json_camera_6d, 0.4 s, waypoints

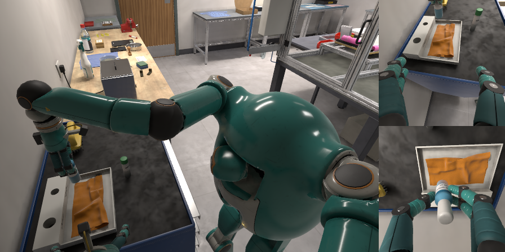R -352 117 661, 1 80 60, 34 57 -75, 20, tips 0 -18 144, 12 19 146, -12 20 146. L -219 264 511, -42 9 90, 88 -20 43, 126, tips 0 75 145, 12 -74 146, -12 -74 147. Base. Camera 619, -1 -80 -60
{"right": {"position": [-0.352, 0.117, 0.661], "rotation": [0.939, -0.214, 0.268, 0.343, 0.565, -0.751], "gripper": 0.020, "thumb": [0.000, -0.018, 0.144], "index": [0.012, 0.019, 0.146], "middle": [-0.012, 0.020, 0.146]}, "left": {"position": [-0.219, 0.264, 0.511], "rotation": [-0.217, -0.976, -0.005, 0.881, -0.198, 0.430], "gripper": 0.126, "thumb": [0.000, 0.075, 0.145], "index": [0.012, -0.074, 0.146], "middle": [-0.012, -0.074, 0.147]}, "base": [0.000, 0.000, 0.000]}

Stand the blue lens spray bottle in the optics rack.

{"right": {"position": [-0.369, 0.156, 0.614], "rotation": [0.939, -0.209, 0.272, 0.343, 0.555, -0.758], "gripper": 0.007, "thumb": [0.000, -0.002, 0.138], "index": [0.012, 0.006, 0.141], "middle": [-0.012, 0.007, 0.141]}, "left": {"position": [-0.219, 0.263, 0.511], "rotation": [-0.220, -0.975, -0.003, 0.881, -0.200, 0.429], "gripper": 0.126, "thumb": [0.000, 0.075, 0.145], "index": [0.012, -0.074, 0.146], "middle": [-0.012, -0.074, 0.146]}, "base": [0.000, 0.000, 0.000]}
